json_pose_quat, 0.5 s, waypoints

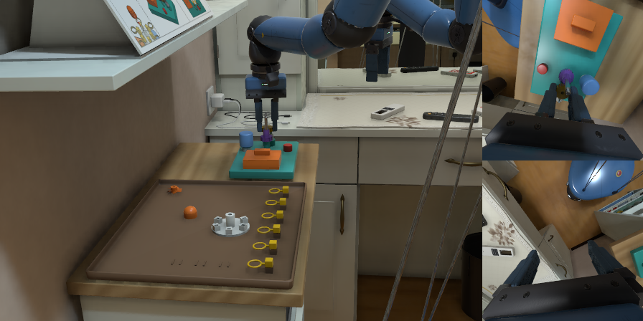R 334 -391 157, 0 0 -100, 0 100 0, 94. L 509 -74 82, 0 0 -100, 90 44 0, 26. Base. Camera -92 1110 481, 47 -81 -34, -87 -48 -5
{"right": {"position": [0.334, -0.391, 0.157], "rotation": [0.000, 0.000, -1.000, 0.000], "gripper": 0.094}, "left": {"position": [0.509, -0.074, 0.082], "rotation": [0.001, 0.530, 0.848, 0.000], "gripper": 0.026}, "base": [0.000, 0.000, 0.000]}

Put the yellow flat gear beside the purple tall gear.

{"left": {"position": [0.510, -0.077, 0.077], "gripper": 0.001}}
